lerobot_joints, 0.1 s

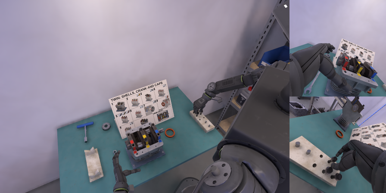R joints 7 61 -48 69 124 -42 -105, 338 -391 81, 0 0 -100, 40 92 0, 14, tips 12 21 105, 13 58 105, 5 36 62, -8 34 55, -18 32 50. L joints 37 63 -97 89 56 42 67, 416 205 227, 13 -92 -36, -98 -7 -20, 81, tips 12 25 95, 18 -104 95, 3 -104 96, -10 -104 93, -24 -101 75. Torso joints 937. Base. Camera 138 363 976, 48 -50 -72, -75 -66 -4
{"right_j1.pos": 6.7, "right_j2.pos": 60.5, "right_j3.pos": -48.1, "right_j4.pos": 69.1, "right_j5.pos": 123.9, "right_j6.pos": -41.7, "right_j7.pos": -105.4, "right_grip.pos": 17, "right_thumb_x.pos": 12.2, "right_thumb_y.pos": 20.8, "right_thumb_z.pos": 104.6, "right_index_x.pos": 12.8, "right_index_y.pos": 57.7, "right_index_z.pos": 105.0, "right_middle_x.pos": 5.2, "right_middle_y.pos": 36.5, "right_middle_z.pos": 62.2, "right_ring_x.pos": -8.1, "right_ring_y.pos": 33.8, "right_ring_z.pos": 55.1, "right_little_x.pos": -18.1, "right_little_y.pos": 32.4, "right_little_z.pos": 50.0, "left_j1.pos": 36.6, "left_j2.pos": 62.6, "left_j3.pos": -97.4, "left_j4.pos": 89.3, "left_j5.pos": 56.1, "left_j6.pos": 42.4, "left_j7.pos": 66.7, "left_grip.pos": 100, "left_thumb_x.pos": 12.4, "left_thumb_y.pos": 25.1, "left_thumb_z.pos": 95.0, "left_index_x.pos": 17.6, "left_index_y.pos": -103.5, "left_index_z.pos": 95.3, "left_middle_x.pos": 3.4, "left_middle_y.pos": -103.9, "left_middle_z.pos": 96.2, "left_ring_x.pos": -10.4, "left_ring_y.pos": -104.5, "left_ring_z.pos": 92.8, "left_little_x.pos": -24.4, "left_little_y.pos": -100.7, "left_little_z.pos": 75.2, "t1.pos": 936.5, "forward.pos": 0.0, "left.pos": 0.0, "turn_left.pos": 0.0}

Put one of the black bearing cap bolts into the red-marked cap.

{"right_j1.pos": 6.8, "right_j2.pos": 59.8, "right_j3.pos": -48.0, "right_j4.pos": 68.1, "right_j5.pos": 123.7, "right_j6.pos": -41.7, "right_j7.pos": -105.9, "right_grip.pos": 16, "right_thumb_x.pos": 11.7, "right_thumb_y.pos": 21.4, "right_thumb_z.pos": 104.5, "right_index_x.pos": 12.6, "right_index_y.pos": 57.5, "right_index_z.pos": 105.0, "right_middle_x.pos": 5.1, "right_middle_y.pos": 36.7, "right_middle_z.pos": 61.9, "right_ring_x.pos": -8.1, "right_ring_y.pos": 33.8, "right_ring_z.pos": 54.7, "right_little_x.pos": -18.0, "right_little_y.pos": 32.9, "right_little_z.pos": 49.4, "left_j1.pos": 36.6, "left_j2.pos": 62.5, "left_j3.pos": -97.4, "left_j4.pos": 89.2, "left_j5.pos": 56.1, "left_j6.pos": 42.4, "left_j7.pos": 66.7, "left_grip.pos": 100, "left_thumb_x.pos": 12.9, "left_thumb_y.pos": 25.8, "left_thumb_z.pos": 94.0, "left_index_x.pos": 17.5, "left_index_y.pos": -103.8, "left_index_z.pos": 94.8, "left_middle_x.pos": 3.5, "left_middle_y.pos": -104.7, "left_middle_z.pos": 96.4, "left_ring_x.pos": -10.4, "left_ring_y.pos": -104.5, "left_ring_z.pos": 92.8, "left_little_x.pos": -24.3, "left_little_y.pos": -100.3, "left_little_z.pos": 75.8, "t1.pos": 936.5, "forward.pos": 0.0, "left.pos": 0.0, "turn_left.pos": 0.0}
